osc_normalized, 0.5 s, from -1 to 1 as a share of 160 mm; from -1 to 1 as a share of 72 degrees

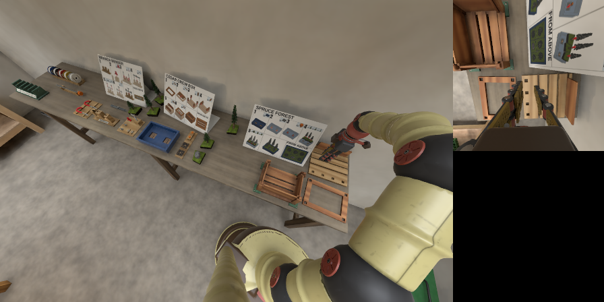R 652 47 199, -1 0 -100, 96 28 -1, 26. Base. Camera 30 233 928, 37 30 -88, 62 -78 0

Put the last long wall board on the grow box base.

[0.802, -0.254, -0.238, 0.000, 0.000, 0.000, 0.60, 0.000, 0.000, 0.000]
